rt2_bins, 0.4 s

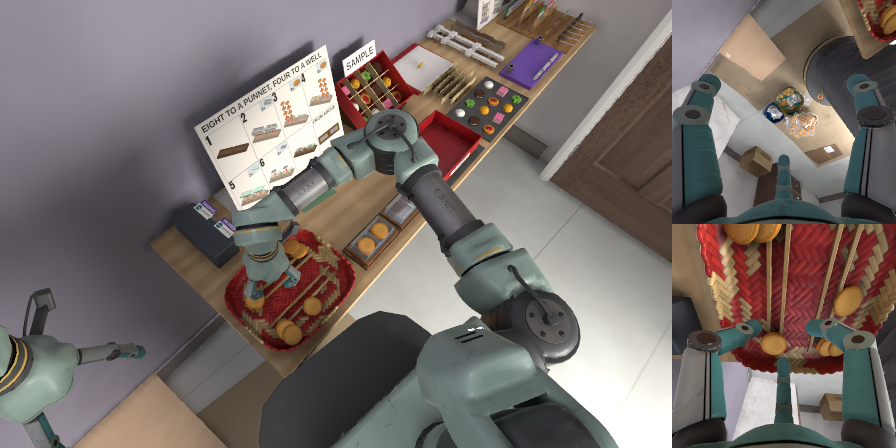R 443 -30 78, 0 0 -100, -96 27 0, 58, tips 0 -37 147, 32 18 147, -32 18 147. L 378 304 294, 0 0 -100, 0 -100 0, 142, tips 0 82 147, 71 -41 147, -71 -41 147. Base. Camera 109 100 873, 38 -37 -85, -63 -77 5

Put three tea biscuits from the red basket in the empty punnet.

0 130 149 114 128 129 121 152 128 128 128 128 128 128 128 128 128 128 128 128 128 128 128 0 128 128 128 128 128 128 128 128 128 128 128 128
